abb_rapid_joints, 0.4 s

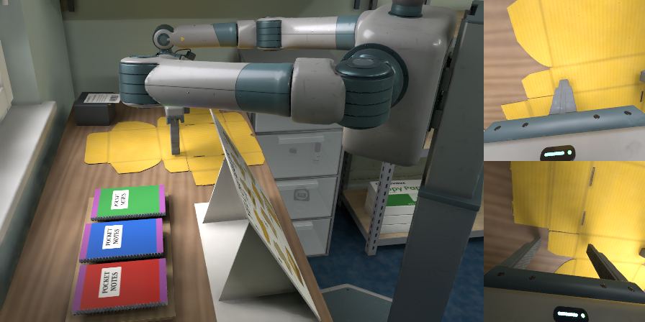R joints 78 16 -79 48 -99 88 -8, 782 -169 809, -4 7 -100, -62 78 8, 112. L joints 87 14 -103 84 -92 76 -71, 636 12 798, 0 0 -100, 62 -78 0, 0. Torso joints 658. Base. Camera -84 1063 1492, 37 -78 -50, -90 -44 3
T_ROB_R: MoveAbsJ [78.0,16.5,-79.1,48.0,-99.1,87.8,-8.1], vmax, fine, tool0;
T_ROB_R: g_MoveTo 112.2;
T_ROB_L: MoveAbsJ [86.6,13.8,-102.5,84.0,-92.3,76.3,-70.6], vmax, fine, tool0;
T_ROB_L: g_MoveTo 0.0;
Set_torso [657.6];
Set_base [0.0,0.0,0.0];

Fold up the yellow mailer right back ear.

T_ROB_R: MoveAbsJ [78.1,15.7,-79.2,46.8,-99.2,87.7,-8.8], vmax, fine, tool0;
T_ROB_L: MoveAbsJ [85.3,13.7,-103.0,83.2,-93.0,75.5,-70.7], vmax, fine, tool0;
Set_base [0.0,-0.2,0.0];
